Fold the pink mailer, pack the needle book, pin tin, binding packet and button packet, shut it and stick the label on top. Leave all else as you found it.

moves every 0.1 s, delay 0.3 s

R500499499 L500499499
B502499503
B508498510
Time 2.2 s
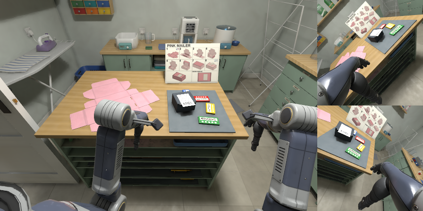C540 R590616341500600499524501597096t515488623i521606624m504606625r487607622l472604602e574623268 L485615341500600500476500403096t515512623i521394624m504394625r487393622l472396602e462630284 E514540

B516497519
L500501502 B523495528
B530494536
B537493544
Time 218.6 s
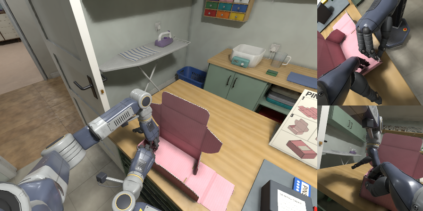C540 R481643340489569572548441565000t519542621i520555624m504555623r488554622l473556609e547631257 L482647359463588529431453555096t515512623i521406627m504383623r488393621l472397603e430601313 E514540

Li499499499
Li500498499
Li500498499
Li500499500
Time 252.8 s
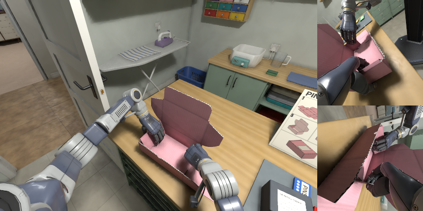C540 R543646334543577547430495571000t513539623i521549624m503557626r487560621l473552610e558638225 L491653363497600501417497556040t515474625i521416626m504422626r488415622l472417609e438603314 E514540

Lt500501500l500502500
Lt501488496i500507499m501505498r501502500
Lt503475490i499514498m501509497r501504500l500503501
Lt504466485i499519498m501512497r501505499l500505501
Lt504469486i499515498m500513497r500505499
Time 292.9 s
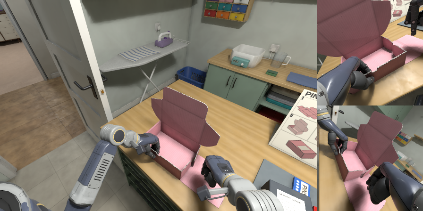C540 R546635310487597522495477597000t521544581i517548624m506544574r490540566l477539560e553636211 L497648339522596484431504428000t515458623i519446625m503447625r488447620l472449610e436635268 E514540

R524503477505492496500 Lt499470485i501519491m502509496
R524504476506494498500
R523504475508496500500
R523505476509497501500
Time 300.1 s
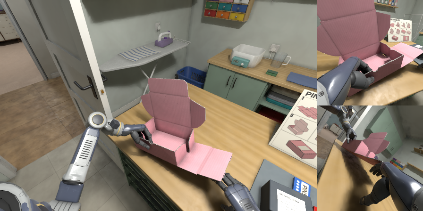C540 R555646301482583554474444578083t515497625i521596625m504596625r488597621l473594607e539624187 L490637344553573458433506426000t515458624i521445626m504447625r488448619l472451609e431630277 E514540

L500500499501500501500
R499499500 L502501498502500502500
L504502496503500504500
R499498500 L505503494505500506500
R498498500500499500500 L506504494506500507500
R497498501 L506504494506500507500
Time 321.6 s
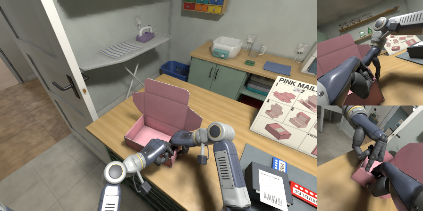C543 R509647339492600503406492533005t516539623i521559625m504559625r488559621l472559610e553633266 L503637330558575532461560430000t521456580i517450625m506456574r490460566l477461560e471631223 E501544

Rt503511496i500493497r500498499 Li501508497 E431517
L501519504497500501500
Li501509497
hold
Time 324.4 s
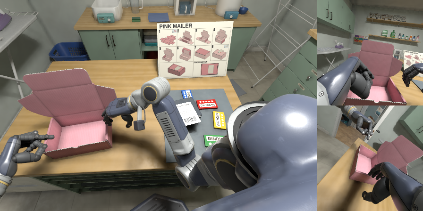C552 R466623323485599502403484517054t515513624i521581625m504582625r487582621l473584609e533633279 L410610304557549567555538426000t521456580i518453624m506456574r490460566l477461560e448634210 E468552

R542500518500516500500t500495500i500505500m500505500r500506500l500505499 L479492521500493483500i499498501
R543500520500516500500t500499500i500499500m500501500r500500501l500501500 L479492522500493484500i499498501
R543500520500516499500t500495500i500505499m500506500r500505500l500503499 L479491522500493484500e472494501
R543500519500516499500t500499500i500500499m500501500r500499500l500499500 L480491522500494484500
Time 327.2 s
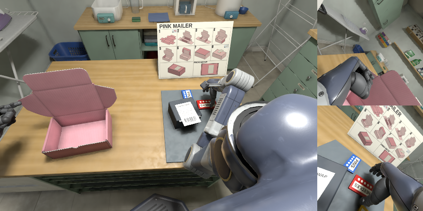C552 R562637370500600499492501600083t515498624i521596625m504596625r487596622l473594607e537631291 L383598327556506583582488445000t521456580i517453624m506456574r490460566l477461560e419627214 E468552

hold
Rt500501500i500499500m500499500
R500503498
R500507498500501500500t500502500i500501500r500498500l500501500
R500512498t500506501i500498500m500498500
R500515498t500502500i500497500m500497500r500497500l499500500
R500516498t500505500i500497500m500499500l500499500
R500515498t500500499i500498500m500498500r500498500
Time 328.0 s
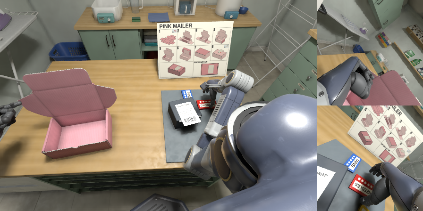C552 R562639370500600499493501600082t515499624i521596625m504595625r487595622l473595607e537631288 L383598327556506583582488445000t521456580i517453624m506456574r490460566l477461560e419627214 E468552

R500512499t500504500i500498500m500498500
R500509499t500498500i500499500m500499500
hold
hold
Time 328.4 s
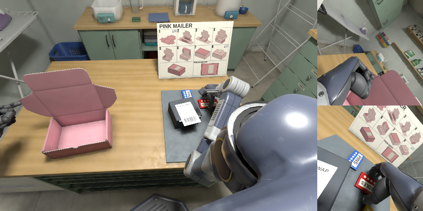C552 R562647369500600499493501600074t515503624i521592625m504592625r487593622l473594607e536632284 L383598327556506583582488445000t521456580i517453624m506456574r490460566l477461560e419627214 E468552

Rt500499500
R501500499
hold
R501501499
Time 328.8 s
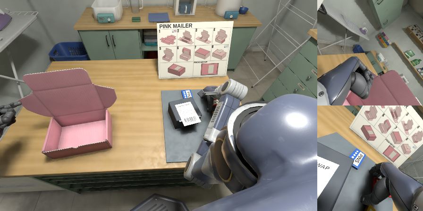C552 R562648369500600499493501600075t515502624i521592625m504592625r487592622l473594607e536632283 L383598327556506583582488445000t521456580i517453624m506456574r490460566l477461560e419627214 E468552

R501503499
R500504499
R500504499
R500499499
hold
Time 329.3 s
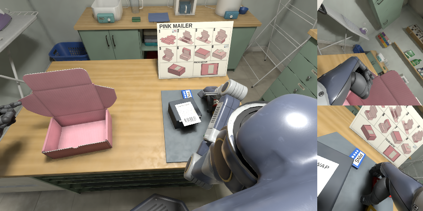C552 R562649369500600499493501600075t515502624i521592625m504592625r487592622l473594607e537633283 L383598327556506583582488445000t521456580i517453624m506456574r490460566l477461560e419627214 E468552

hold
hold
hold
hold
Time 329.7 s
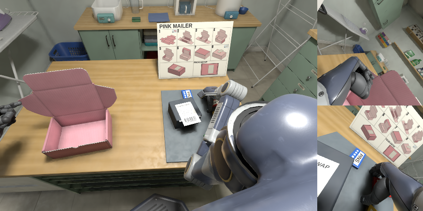C552 R562649369500600499493501600075t515502624i521592625m504592625r487592622l473594607e536633283 L383598328556506583582488445000t521456580i517453624m506456574r490460566l477461560e419627214 E468552

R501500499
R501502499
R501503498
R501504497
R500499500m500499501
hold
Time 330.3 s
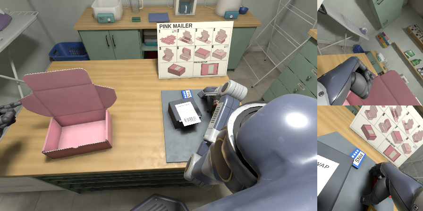C552 R562649369500600499493501600075t515502624i521592625m504592625r487592622l473594607e537633283 L383598328556506583582488445000t521456580i517453624m506456574r490460566l477461560e419627214 E468552

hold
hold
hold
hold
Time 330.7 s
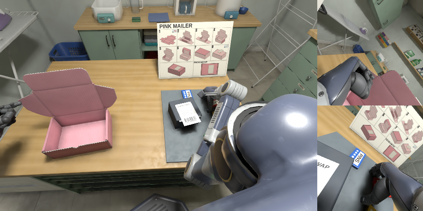C552 R562649369500600499493501600075t515502624i521592625m504592625r487592622l473594607e536633283 L383598328556506583582488445000t521456580i517453624m506456574r490460566l477461560e419627214 E468552

R500495498t500499500i500501500m500501500r500501500
R501490499t500498500i500502500m500502500r500502500l500501500
R504485500500499500500
R507483501500496500500l500501500
R515487503500491500500
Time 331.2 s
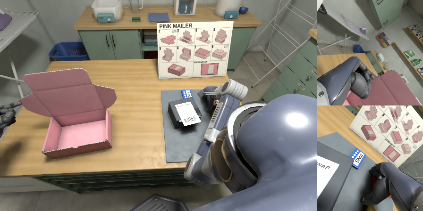C552 R562647369500600499493501600077t515501624i521593625m504593626r487593622l473594607e536632284 L383598327556506583582488445000t521456580i517453624m506456574r490460566l477461560e419627214 E468552

R522492505500487500500
R524496506501486500500
R522498506501487500500
R517499505500491500500
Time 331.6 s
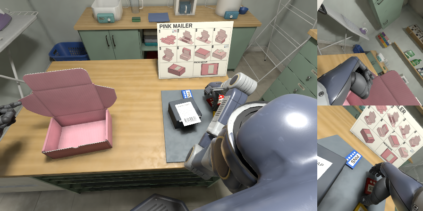C552 R568642371500600499480501598079t515500624i521594625m504594626r487594622l473595607e539630293 L383598327556506583582488445000t521456580i517453624m506456574r490460566l477461560e419627214 E468552

R512500504500495500500
R507500502
R502500500
hold
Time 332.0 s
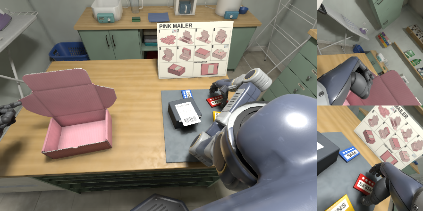C552 R576642374500600499466501594079t515500624i521594625m504594626r487594622l473595607e543627301 L383598327556506583582488445000t521456580i517453624m506456574r490460566l477461560e419627214 E468552

hold
R500505499t500501500r500499500l500499500
R501511500r500498500l500498501
R501514500500499500500t500506501i500498501m500499500
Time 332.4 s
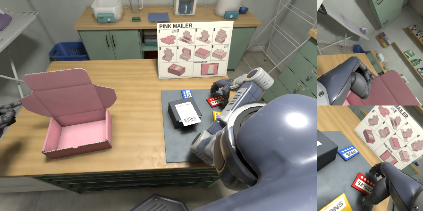C552 R577642374500600499466501594079t515500624i521594625m504594626r487594622l473595607e544626301 L383598327556506583582488445000t521456580i517453624m506456574r490460566l477461560e419627214 E468552

R501512500t500501500i500498500m500498500
R501507499t500505500m500499499
Rt500509500i500496500m500498500
Rt500498500i500500499m500499500
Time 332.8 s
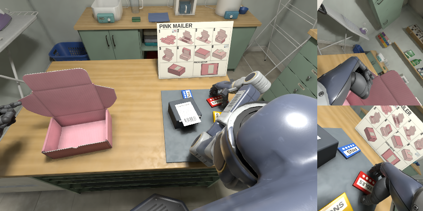C552 R577647374500600499465501594074t515503625i521592626m504593626r487593622l473594608e543627300 L383598327556506583582488445000t521456580i517453624m506456574r490460566l477461560e419627214 E468552

Ri500501500
hold
R500501499
R500504499
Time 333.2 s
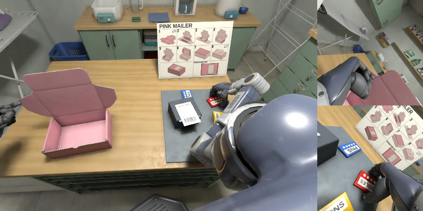C552 R577648374500600499465501594072t515504625i521591625m504591625r487592622l473593608e543627299 L383598327556506583582488445000t521456580i517453624m506456574r490460566l477461560e419627214 E468552

R500505499
R500504499
R500503499m500501500
R500499499
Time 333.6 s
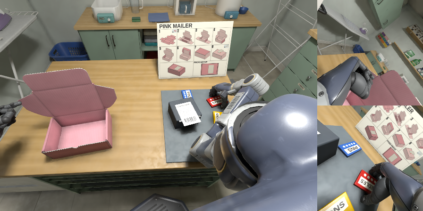C552 R577649374500600499465501594075t515502625i521592626m504591625r487592622l473593608e543628299 L383598327556506583582488445000t521456580i517453624m506456574r490460566l477461560e419627214 E468552

hold
hold
hold
hold
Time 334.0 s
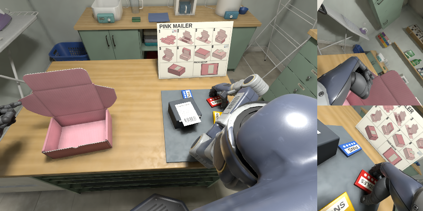C552 R577649374500600499465501594075t515502625i521592626m504592625r487592622l473593608e543628299 L383598327556506583582488445000t521456580i517453624m506456574r490460566l477461560e419627214 E468552

hold
R500500499502500500500t500505500i500494500m500495500r500496500l500496501
R500500499503500501500t500511500i500489500m500491500r500492500l500491501
Ri500489500m500488500r500489500l500489501
R501500499t500511500i500489500m500488500r500489500l500487500
Rt500510500i500490500m500489500r500488500l500494500
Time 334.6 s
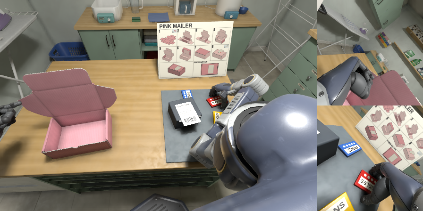C552 R577649374500600501465499594068t515504625i521587626m504588625r487589622l473589609e543628298 L383598327556506583582488445000t521456580i517453624m506456574r490460566l477461560e419627214 E468552

Rt500510500i500495500m500495500r500495500l500495500
Rt500503500i500499500m500501500r500495500l500498500
Rt501511499i500497499m500500499r500499499
Rt501518498i500493499m500497499r500498499
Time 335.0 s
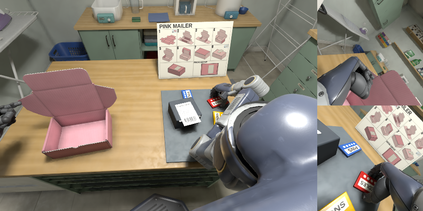C552 R577649374499600502465498594052t515510625i521577626m504577626r487577622l473578609e543628298 L383598328556506583582488445000t521456580i517453624m506456574r490460566l477461560e419627214 E468552

Rt501519498
Rt500520497i500490498m500494499l500497500
Ri500489498m500493499
hold
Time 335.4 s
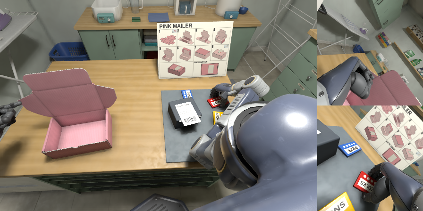C552 R577649374499600501465498594051t515511624i521577625m504578625r487578622l473574609e543628298 L383598328556506583582488445000t521456580i517453624m506456574r490460566l477461560e419627214 E468552

Rm500494499
Rt500519498
hold
R500499499
R500491499
R499480499501500500500
R496468497504500501500
R491460494506500502500
R486457492507499503500
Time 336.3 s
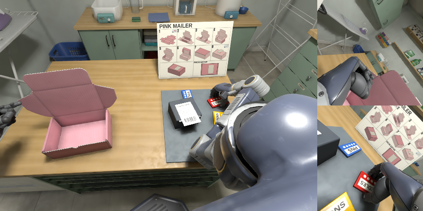C552 R577646374499600502465498594051t515511624i521577625m504577625r487577621l473573609e543627299 L383598327556506583582488445000t521456580i517453624m506456574r490460566l477461560e419627214 E468552

R481461490508497504500
R473474486506492503500
R466487482503487502500
R461493480501483501500
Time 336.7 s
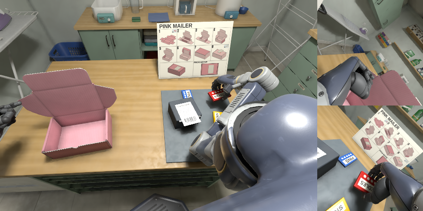C552 R572629372496599511465488593051t515511624i521577625m504577625r487577621l473573609e542627300 L383598327556506583582488445000t521456580i517453624m506456574r490460566l477461560e419627214 E468552

R459495479500482500500
R459496479500482501500
R459497478500482501500
R459497478500482501500
